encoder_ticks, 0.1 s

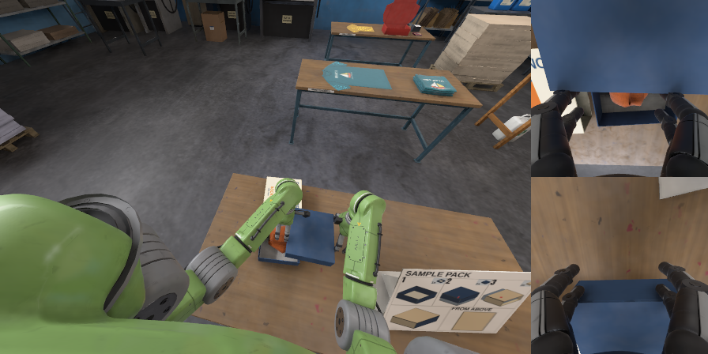R joints 0 -17 44 82 126 141 -60, 444 -193 123, 1 1 -100, -100 -9 -1, 112, tips 18 -64 147, 18 64 147, -18 64 147, -18 -64 147. L joints -24 -30 77 51 42 -120 71, 422 38 121, 0 -2 -100, -100 -9 0, 112, tips 18 64 147, 18 -64 147, -18 -63 147, -18 64 147. Torso joints 833. Base. Camera 104 22 852, 58 18 -79, 30 -96 0
2044,1860,2549,2986,3478,3655,1370,112,18,-64,147,18,64,147,-18,64,147,-18,-64,147,1771,1711,2923,2628,2528,680,2855,112,18,64,147,18,-64,147,-18,-63,147,-18,64,147,833,0,0,2048

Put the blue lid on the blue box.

2029,1858,2546,2990,3481,3658,1384,112,18,-64,147,18,64,147,-18,62,147,-18,-64,146,1773,1703,2926,2635,2531,683,2852,112,20,64,147,18,-64,146,-18,-64,147,-18,64,147,833,0,0,2048
